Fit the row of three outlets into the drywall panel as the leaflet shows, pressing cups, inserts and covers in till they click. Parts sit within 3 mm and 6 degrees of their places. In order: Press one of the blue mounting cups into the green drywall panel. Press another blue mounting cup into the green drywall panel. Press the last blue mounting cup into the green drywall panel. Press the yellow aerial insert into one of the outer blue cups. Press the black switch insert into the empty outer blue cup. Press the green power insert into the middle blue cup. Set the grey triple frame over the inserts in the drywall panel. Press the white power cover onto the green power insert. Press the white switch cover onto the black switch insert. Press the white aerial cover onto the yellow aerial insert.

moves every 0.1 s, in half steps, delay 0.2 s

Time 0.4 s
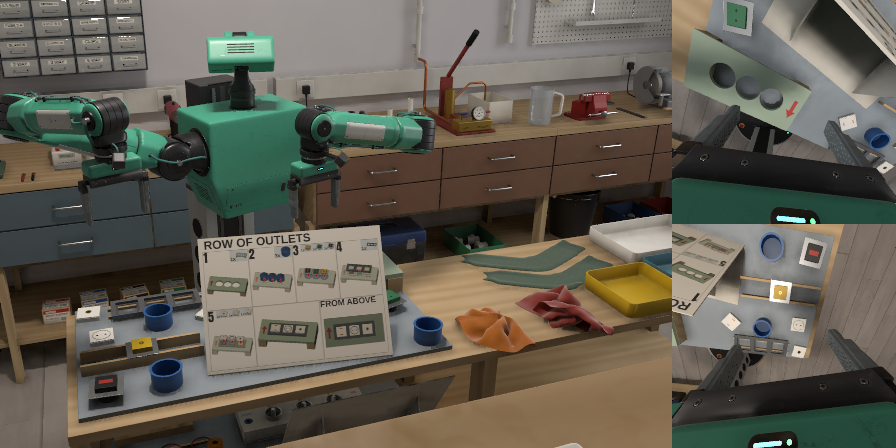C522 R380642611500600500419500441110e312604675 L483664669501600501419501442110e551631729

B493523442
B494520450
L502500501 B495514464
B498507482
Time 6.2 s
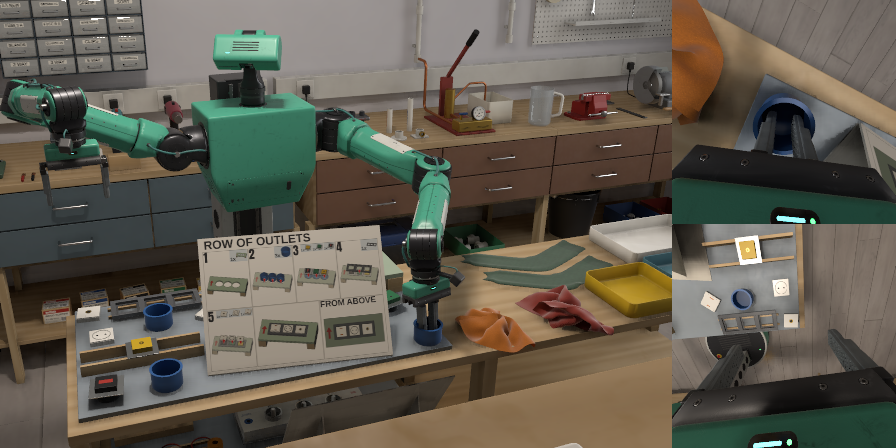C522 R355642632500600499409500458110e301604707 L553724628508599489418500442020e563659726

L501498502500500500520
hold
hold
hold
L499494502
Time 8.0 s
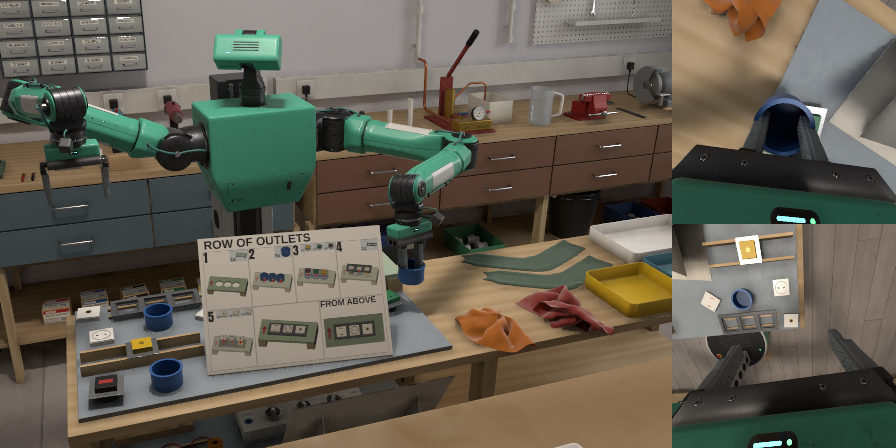C522 R355642632500600500409500458110e301604707 L542703672508599488418500442037e588650759

L412492584e499494498
L422506572e498498493
L438516559
L462526537
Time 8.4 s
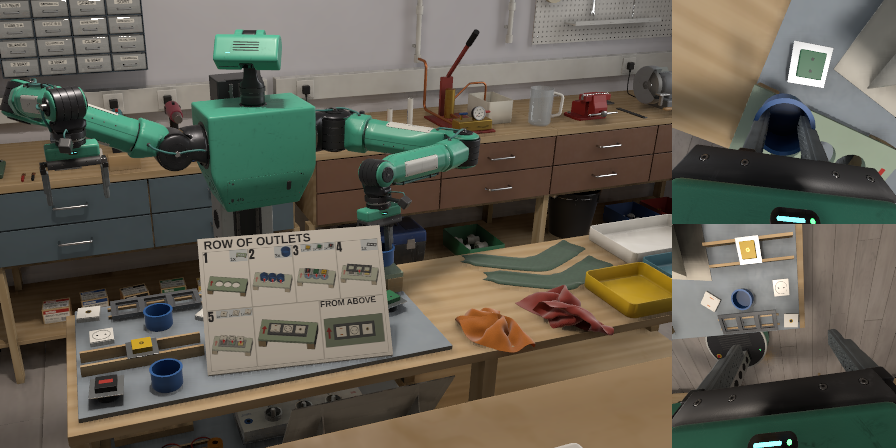C522 R355642632500600500409500458110e301603707 L524701690508599488418500442037e588649760

L482526518
L494516507
hold
L501500504
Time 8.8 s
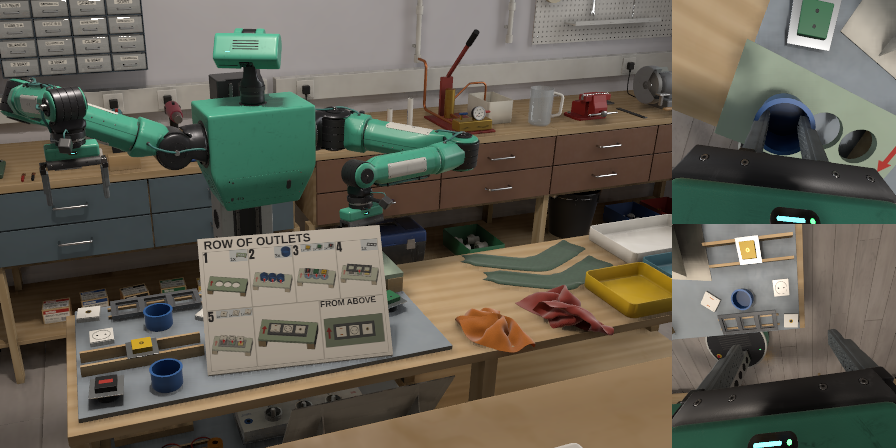C522 R355642632500600500409500458110e301603707 L517706697508599488418500442037e587652759

hold
hold
hold
hold
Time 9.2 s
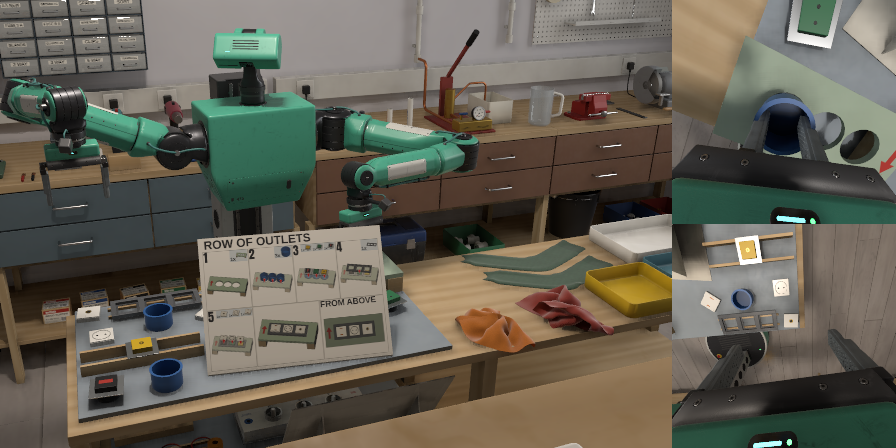C522 R355642632500600500409500458110e301603707 L517706697508599489418500442037e587652759

L502500501
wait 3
L498500506
L496506505501500498500
L496514505
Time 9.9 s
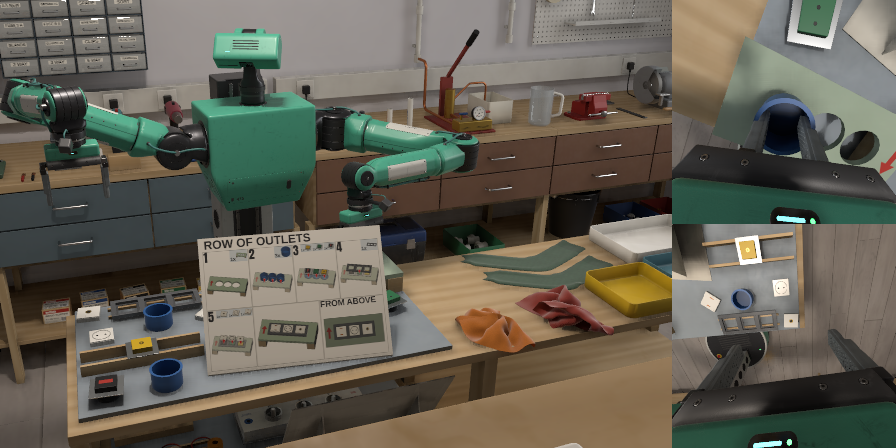C522 R355642632500600500409500458110e301603707 L517707697508599489418500442037e587652759

L499522504
L501528502
L502532501
L501534502
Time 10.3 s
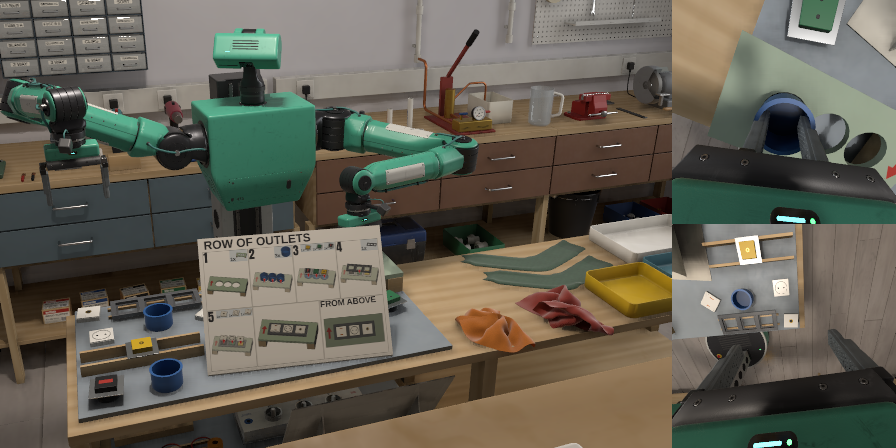C522 R355642632500600500409500458110e301603707 L516712697509599489418501442037e587655758

L501530502
L501524502
L501520502
L501516502
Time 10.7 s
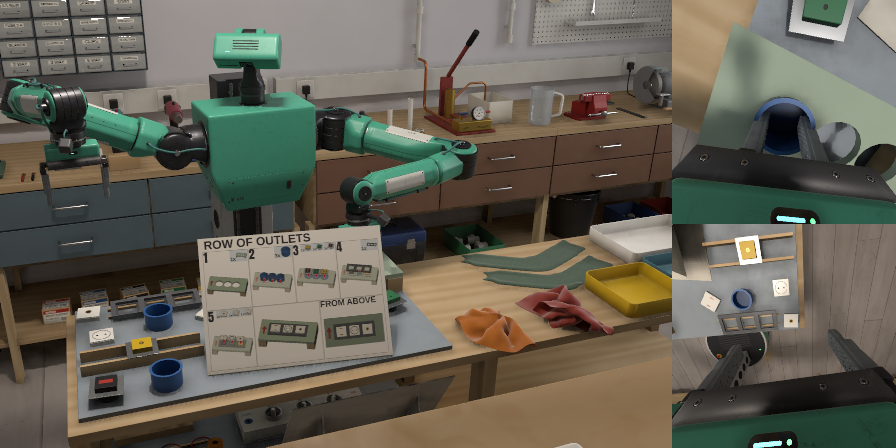C522 R355642632500600500409500458110e301603707 L516718697509599489418501442037e586658758

L501514502
L501508502
L501504502
L501502502
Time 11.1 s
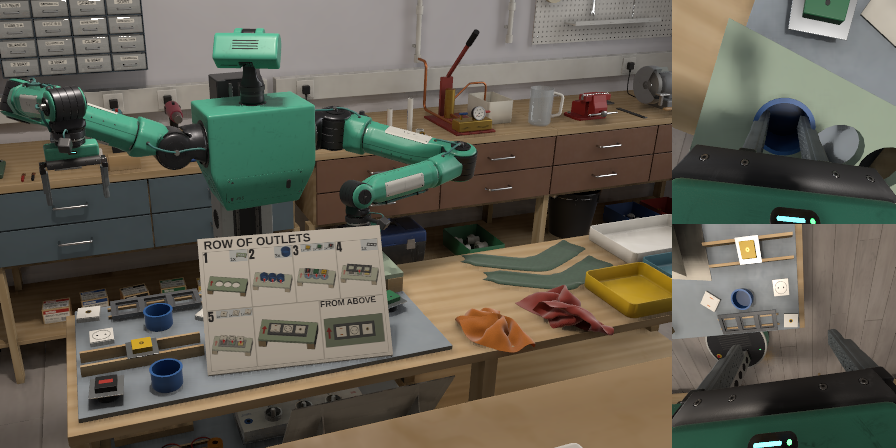C522 R355642633500600499409500458110e301603707 L516719697508599489418501442037e586659758

hold
hold
L501502502500500500490
L501502502500500500490
L501502502500500500490
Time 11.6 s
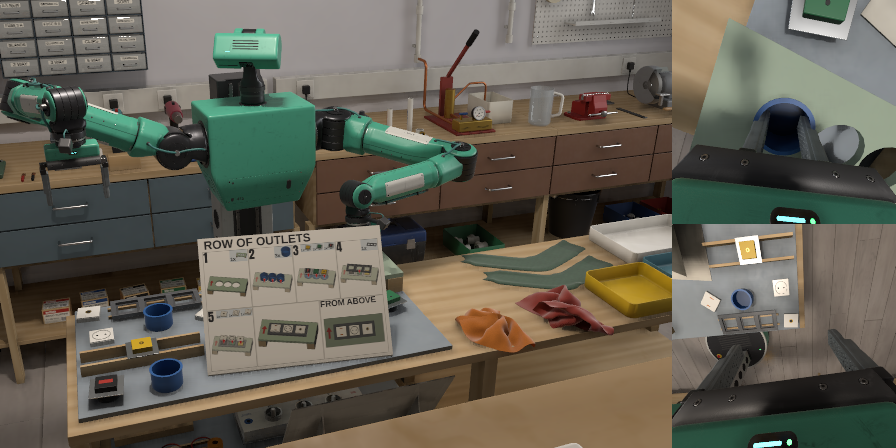C522 R355642632500600499409500458110e301603707 L516719697508599489418501442036e586659758

L501498502500500500493
hold
hold
L501488502
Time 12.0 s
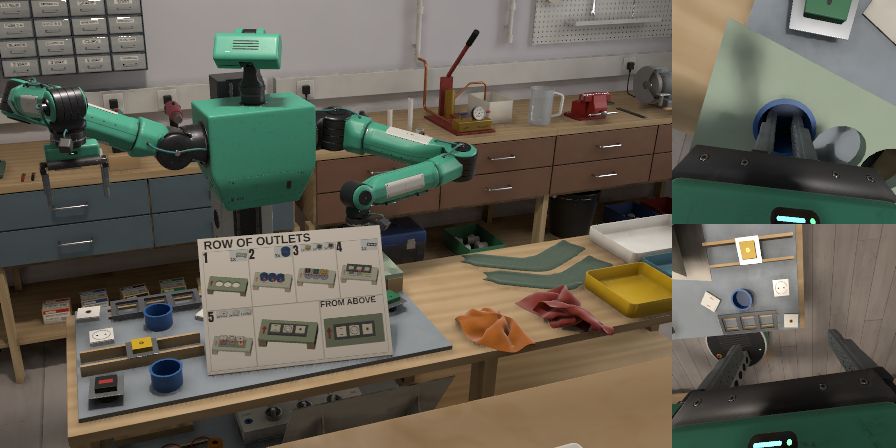C522 R355642632500600499409500458110e301603707 L516720697508599489418501442020e586659758

L501472502
L507450506
L518426510502498501500
L543422517501498502500
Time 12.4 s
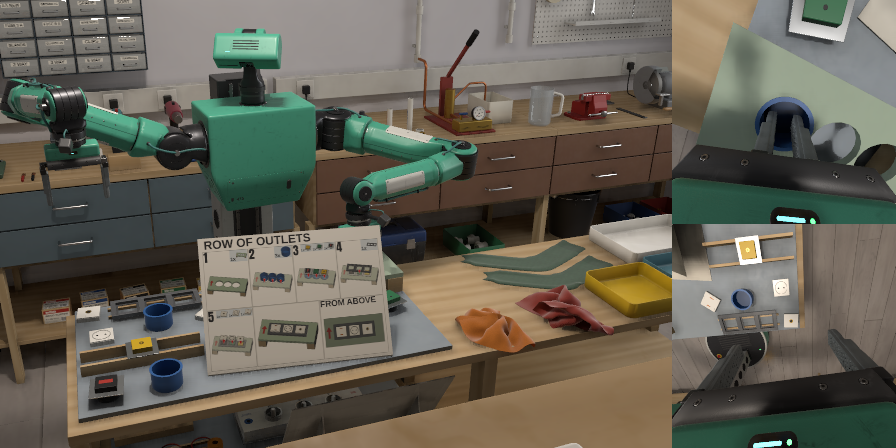C522 R355642632500600500409500458110e301603707 L517714697509599489418501442020e587656759

L572432526503498503500
L596446533503496503500
L606456536503496503500e528474600
L607466539505496504500
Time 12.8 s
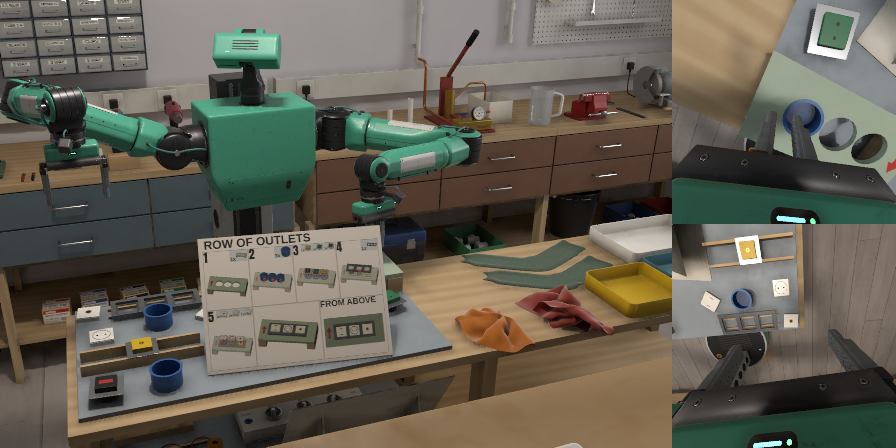C522 R355642632500600500409500458110e301603707 L531699702507599491420500441020e592649773

L606470536505494504500
L608472537503494503500
L608474537503496503500
L608474537506496502500
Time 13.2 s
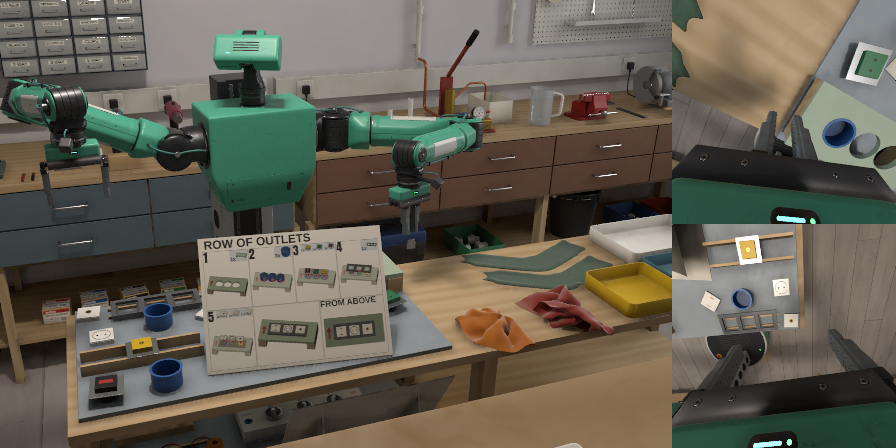C522 R355642632500600500409500458110e301604707 L554693709504600494422500438020e596646795

L608474537506496502500e497490558
L608474537503496503500
L604474538503496503500
L596476535504496501500
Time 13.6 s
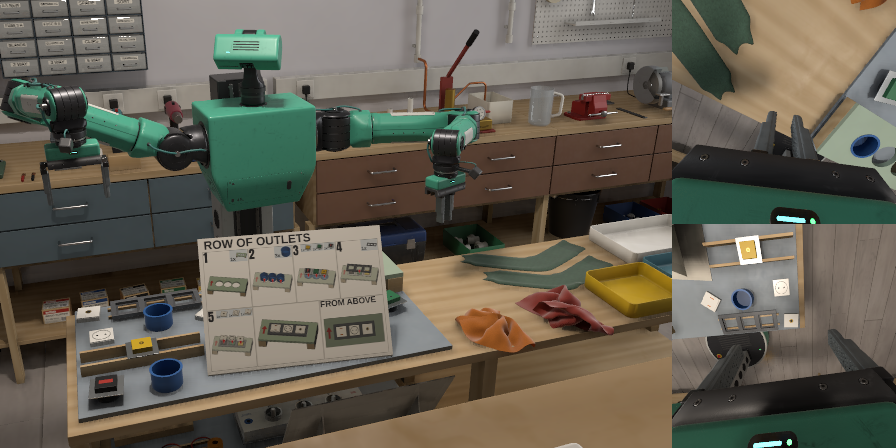C522 R355642632500600499409500458110e301604707 L578687717501600498423499436020e595645809

L581478529502496501500
L561484520
L542488515
L524492509
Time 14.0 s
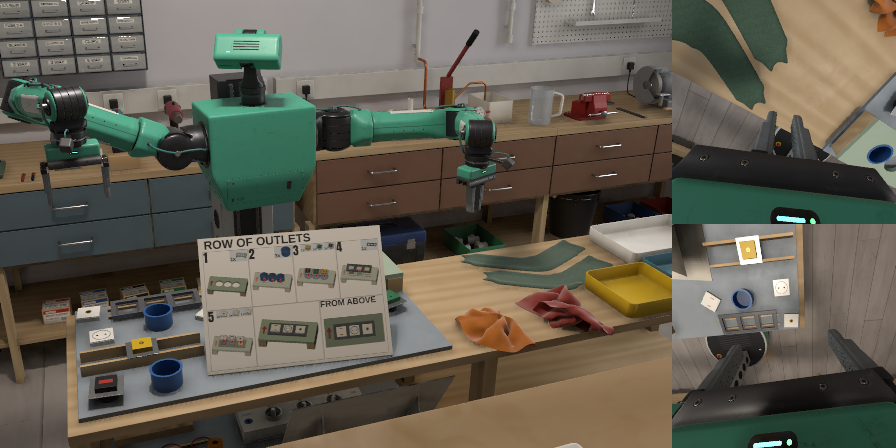C522 R355642632500600499409499458110e301604707 L596683723499600499425499434020e595645815

hold
hold
hold
hold
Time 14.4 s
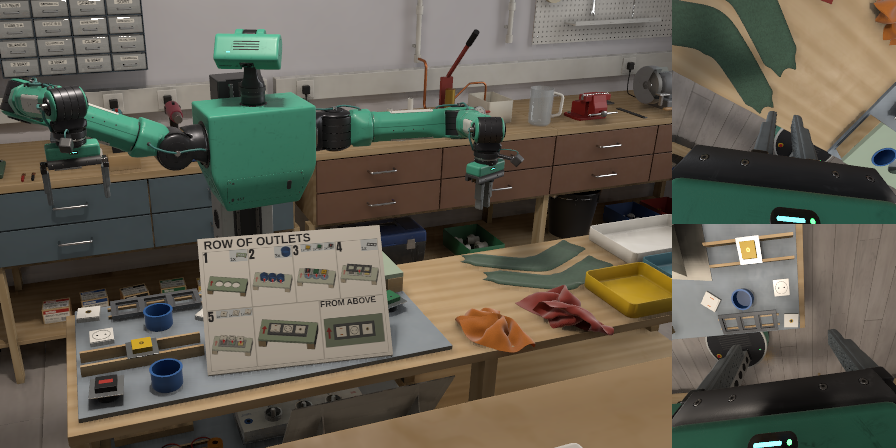C522 R355642632500600499409499458110e301604707 L599682724500600499425499434020e594645816

hold
L498498501
hold
hold
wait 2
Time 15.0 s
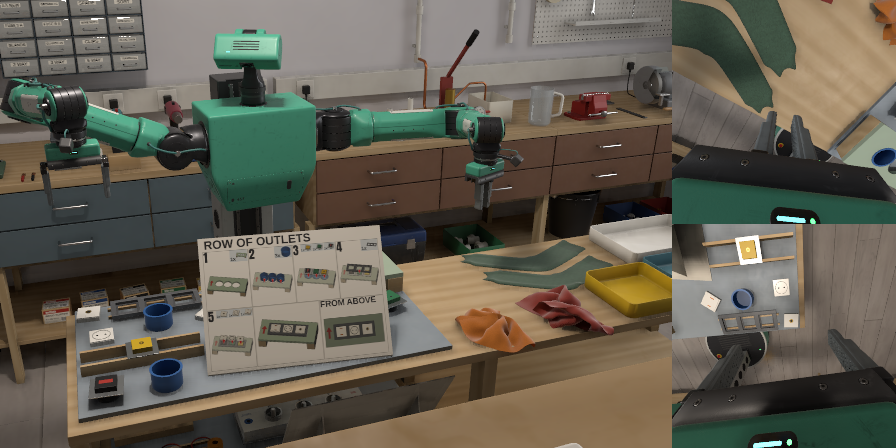C522 R355642632500600499409499458110e301604707 L599682724500600499425500434020e594645816

R497500503
R494502505500502500500
R491506503501502498500
R486508504501504498500e494506507
R484512506501504498500e493506508
R484514506499506498500e491510510
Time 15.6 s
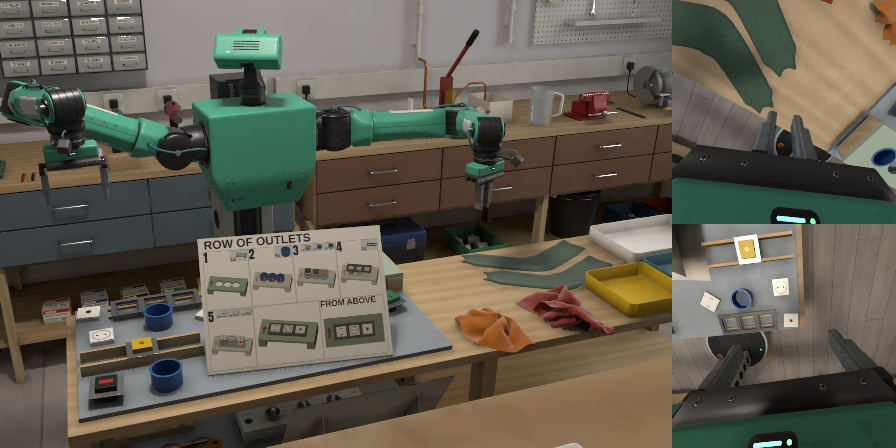C522 R353643633501600500408500460110e300605708 L599682724500600499425500434020e594645816

R481520507499506496500e488514511
R477522508501506496500e488516511
R477526508501506496500e486520511
R479530506502508494500e486524511
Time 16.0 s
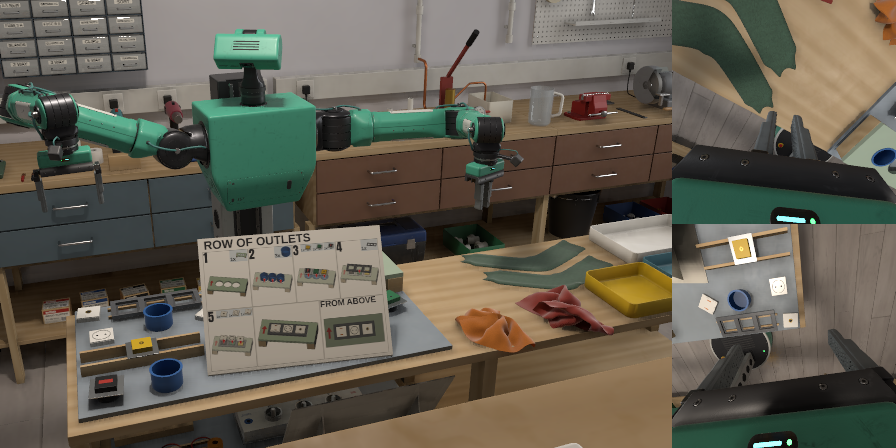C522 R349648634503600500407503464110e297609711 L599682724500600499425500434020e594645816

R481534507502508494500
R483538509502506494500
R486540511502506494500
R491544510502506492500e486536504
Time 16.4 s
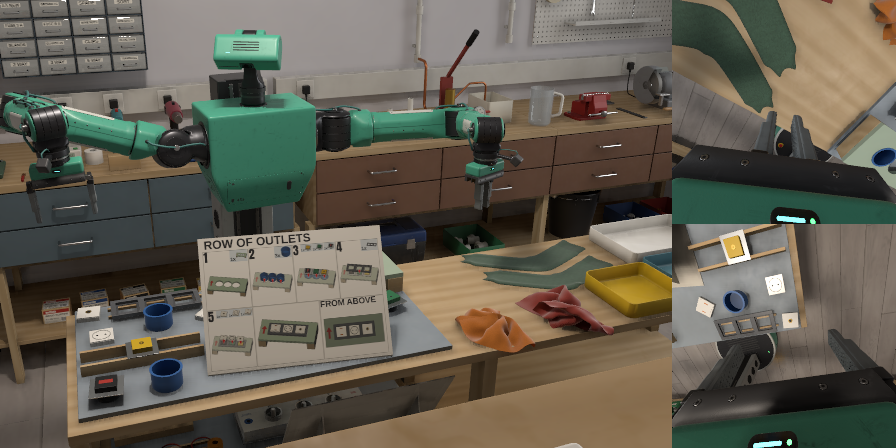C522 R345655635508600501405508469110e293615714 L599682724500600499425500434020e594645816

R495546509504506493500e487540500
R500550508504504493500e489546497
R508552507502502492500e492546493
R515554507502502492500e492550493
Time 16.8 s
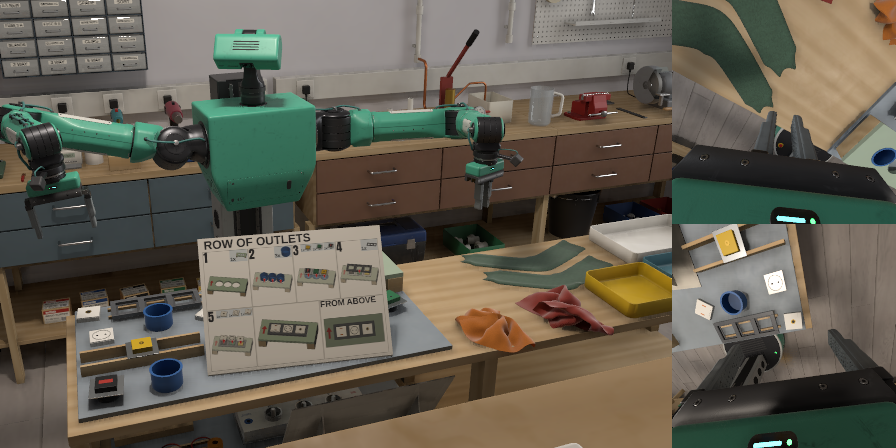C522 R343666637513599503404514474110e290623715 L599682724500600499425500434020e594645816

R520554508504500493500e496550486
R527552506504498493500e499546481
R534550504504498493500e500550479
R541548504502496492500e503546478
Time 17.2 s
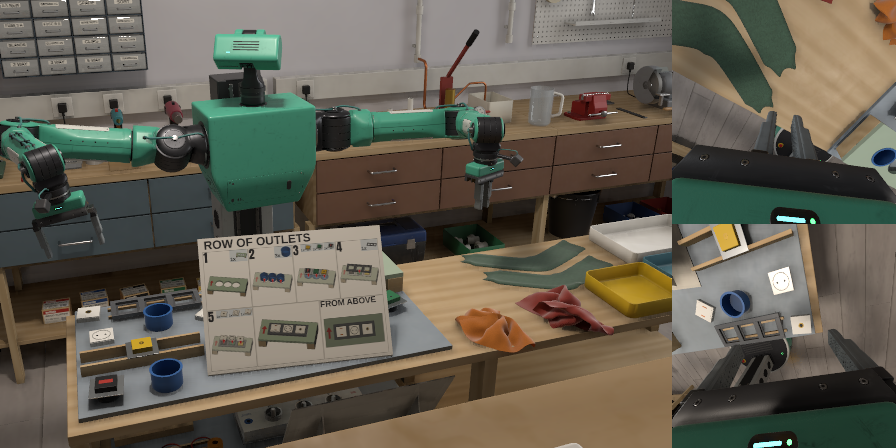C522 R348678638519598505405520475110e289633713 L599682724500600499425500434020e594645816

R546546506502494494500e506540473
R550542507503494497500e507536469 L499498502
R555538506501492496500e511530464
R557534505501490496500e515526465
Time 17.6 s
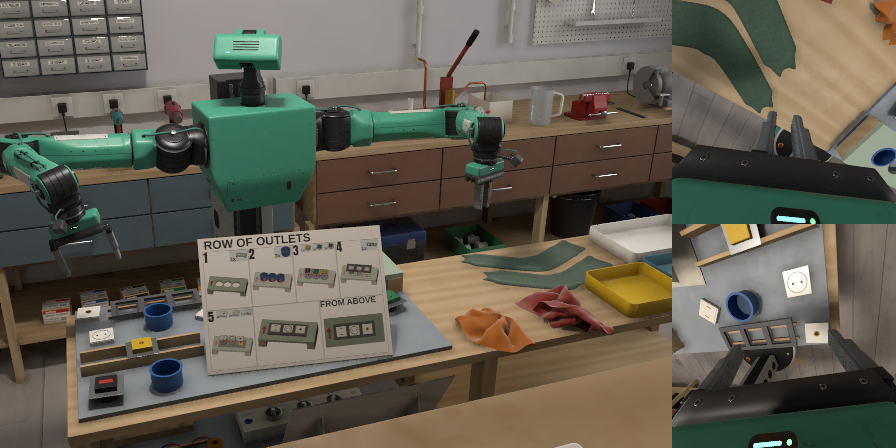C522 R357689638523597509407525472110e290642708 L599682724500600499425500434020e594645816

R557530507501490498500
R556528509500490500500
R556524509498490499500e520516460
R554520508498488501500
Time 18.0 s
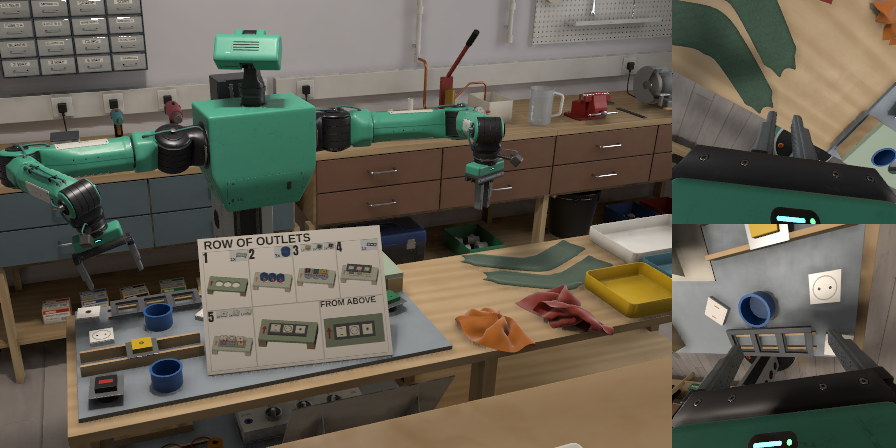C522 R370696639524596511410526466110e294647700 L599682723500600499425500434020e594645816

R548514506497488503500
R544514507496490505500e522510461
R541510508496490505500
R535506508496490505500
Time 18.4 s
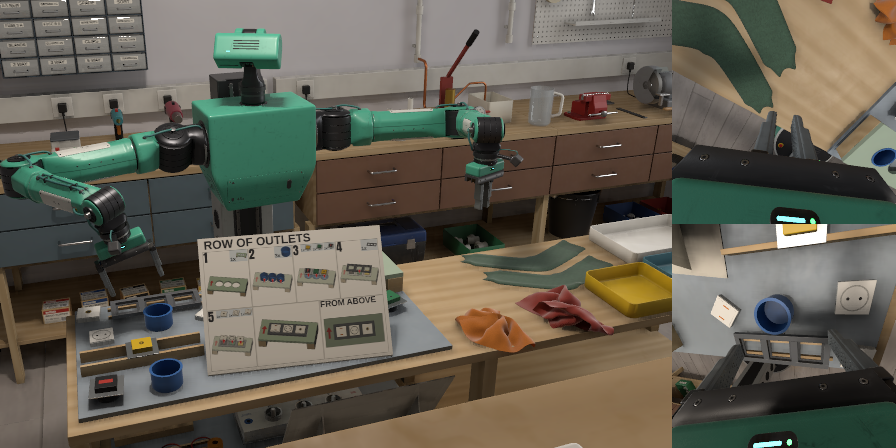C522 R381701640521597511413523458110e298650692 L599682723500600500425500434020e594644816

R529506509496490507500
R525504508494492507500
R522502504494492507500e516484474
R515500505495494509500
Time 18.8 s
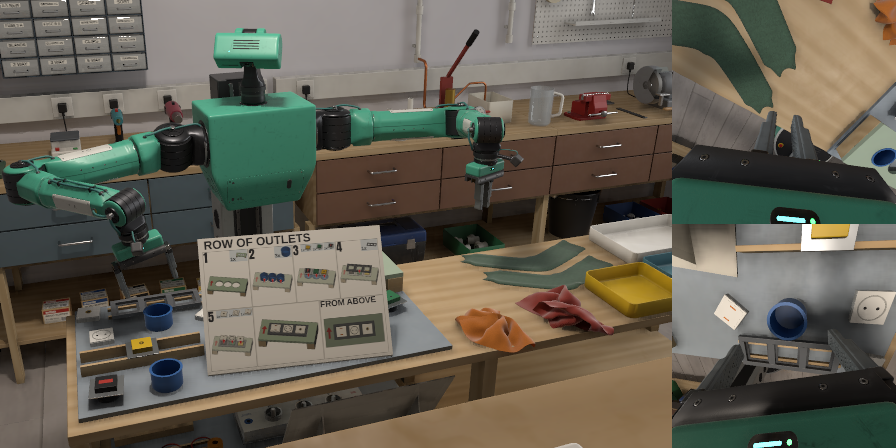C522 R388702642515598509415518451110e303652686 L599682723500600499425500434020e594644816

R511496503493494508500
R507498504493494508500
R501500502496496507500
R499498502496496507500
